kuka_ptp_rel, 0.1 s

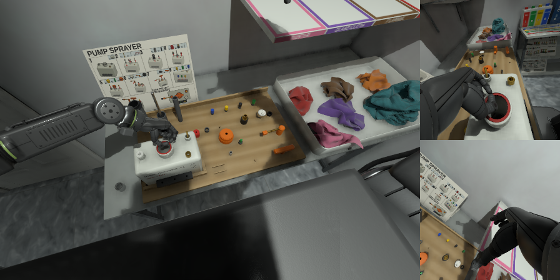R joints -18 133 33 104 109 -57 40, 518 -271 524, 0 0 -100, 100 0 0, 81, tips 13 -10 103, 18 89 104, 3 89 105, -11 90 102, -24 88 86. L joints 70 44 -93 105 107 -47 -9, 399 43 184, -48 -16 -86, -42 91 6, 0, tips 15 -31 90, 16 -46 89, 6 -37 57, -8 -35 50, -18 -34 46. Torso joints 851. Base. Head -15 61. Camera 116 -18 683, 46 -13 -88, -26 -97 0

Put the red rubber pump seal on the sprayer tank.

R: PTP_REL {A1 0.04, A2 -0.05, A3 -0.02, A4 0.03, A5 -0.02, A6 -0.01, A7 -0.01}
L: PTP_REL {A1 0.01, A2 -0.01, A3 -0.01, A4 0.03, A5 -0.04, A6 0.02, A7 0.05}
L: GRIP(3.0)
L: SET_thumb({thumb_x 0.0, thumb_y 2.5, thumb_z 0.0})
L: SET_index({index_x 0.1, index_y -2.4, index_z -0.3})
